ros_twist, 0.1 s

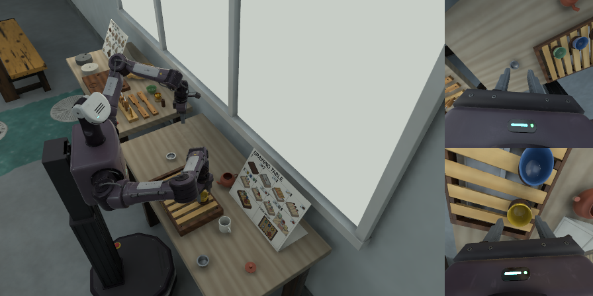R 473 -78 108, 0 0 -100, 80 60 0, 68. L 465 296 313, 0 0 -100, -28 -96 0, 37. Base. Camera 269 -1129 1440, 20 70 -69, 96 -28 -1

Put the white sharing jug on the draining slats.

right_twist: {linear: {x: 0.079, y: -0.195, z: 0.057}, angular: {x: 0.00, y: -0.01, z: -0.46}}
right_gripper: {position: 0.080}
left_twist: {linear: {x: 0.000, y: 0.000, z: 0.000}, angular: {x: 0.00, y: 0.00, z: 0.00}}
left_gripper: {position: 0.037}
cmd_vel: {linear: {x: 0.000, y: 0.000}, angular: {z: 0.00}}
